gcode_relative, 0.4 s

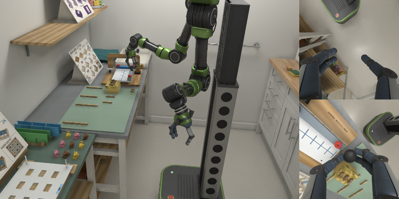R 525 -431 163, -8 6 -100, -80 59 10, 23, tips 0 -20 145, 12 20 147, -12 20 146. L 139 490 165, 0 -6 -100, -78 62 -4, 59, tips 0 39 145, 12 -37 147, -12 -38 146. Base. Camera 202 1615 949, 8 -89 -46, -99 -10 3

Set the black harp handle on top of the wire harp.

T1 G91 G1 X4.8 Y-85.9 Z35.8 A-0.3 B0.0 C-8.0 S7.9
T2 G91 G1 X0.0 Y-0.4 Z0.2 A0.0 B0.0 C0.0 S59.5
